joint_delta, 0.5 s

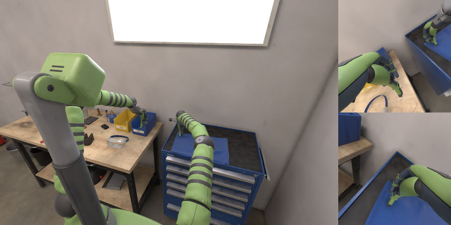R joints -2 74 42 47 -80 55 40, 854 4 979, -7 -1 -100, 99 10 -7, 19, tips 15 23 147, 23 57 144, 6 56 144. L joints -9 24 -8 96 -32 30 21, 693 257 1112, -7 0 -100, -100 0 7, 34, tips 15 -16 147, 23 -65 144, 6 -65 144. Torso joints 522. Camera -174 -262 1761, 83 29 -48, 33 -94 -1

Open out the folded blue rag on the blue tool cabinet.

R501501500501500500500484t500508500i500491500m500491500 L500500500500500500500501t500500499i500500501m500500500
